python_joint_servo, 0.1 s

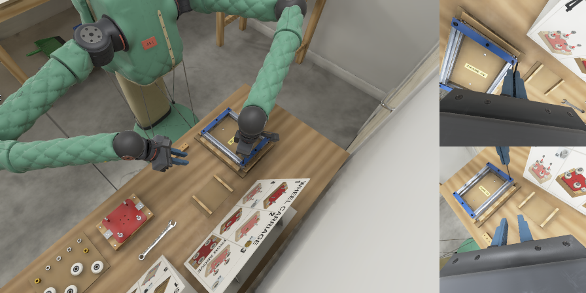R joints 72 80 -65 127 99 -53 -11, 661 -326 170, 41 58 -70, 81 -58 0, 22. L joints 104 12 -101 85 -76 83 92, 796 -148 139, 0 0 -100, 36 -93 0, 2. Torso joints 590. Base. Camera 1018 -549 974, -32 37 -87, 74 67 2
right.servo_j([1.249, 1.401, -1.126, 2.210, 1.733, -0.920, -0.189])
right.gripper.move(0.022)
left.servo_j([1.819, 0.205, -1.765, 1.488, -1.318, 1.445, 1.613])
left.gripper.move(0.002)
torso.move(0.590)
base.move(0.000, 0.000, 0.000)

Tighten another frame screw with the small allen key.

left.servo_j([1.819, 0.205, -1.766, 1.488, -1.319, 1.444, 1.614])
left.gripper.move(0.000)
